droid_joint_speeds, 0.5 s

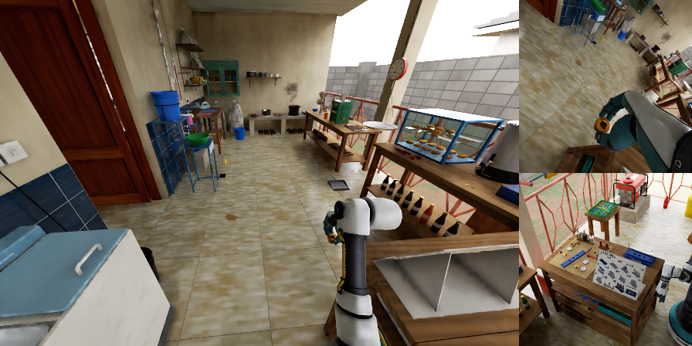R joints 37 -3 107 8 -105 -11, 555 -186 962, 0 1 -100, 96 29 0, 25, tips 15 26 125, 24 66 125, 6 67 125, -10 43 56, -22 42 51. Torso joints 320. Base. Head 7 26. Camera 112 10 1446, 87 11 -49, 12 -99 -1

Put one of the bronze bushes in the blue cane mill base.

[0.00, 0.00, -0.01, -0.01, 0.01, 0.00, 0.90, 0.000, 0.000, 0.000, 0.000, 0.000, 0.000, 0.000, 0.000, 0.000, 0.000, 0.000, 0.000, 0.000, 0.000, 0.000, 0.000, -0.269, -0.123, 0.304, 0.00, 0.00]
